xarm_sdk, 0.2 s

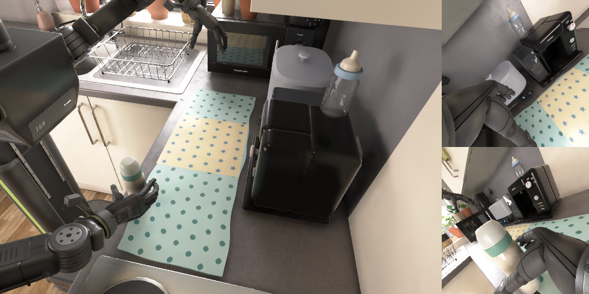R 424 -147 81, -36 88 -31, 93 37 0, 81, tips 13 -10 103, 18 89 104, 3 89 105, -11 90 102, -24 88 86. L 512 269 275, 0 0 -100, -100 0 0, 81, tips 13 10 103, 18 -89 104, 3 -90 105, -11 -90 102, -24 -88 86. Camera 709 -511 615, -13 71 -69, 98 21 3
right.set_servo_cartesian([423.8, -147.4, 80.8, -179.8, -71.8, 111.8])
right.set_gripper_position(850)
right.move_thumb(12.6, -10.3, 103.3)
right.move_index(17.7, 89.0, 104.3)
right.move_middle(3.3, 89.5, 105.3)
right.move_ring(-10.5, 89.9, 102.2)
right.move_little(-23.7, 87.9, 85.8)
left.set_servo_cartesian([511.9, 268.8, 275.2, 179.9, 0.0, -90.0])
left.set_gripper_position(850)
left.move_thumb(12.6, 10.3, 103.3)
left.move_index(17.7, -89.0, 104.3)
left.move_middle(3.4, -89.5, 105.2)
left.move_ring(-10.5, -90.1, 102.1)
left.move_little(-23.7, -87.9, 85.7)

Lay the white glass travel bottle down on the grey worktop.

right.set_servo_cartesian([421.3, -141.1, 79.0, -179.7, -71.8, 111.7])
left.set_servo_cartesian([511.9, 268.5, 275.4, 179.9, 0.0, -90.0])
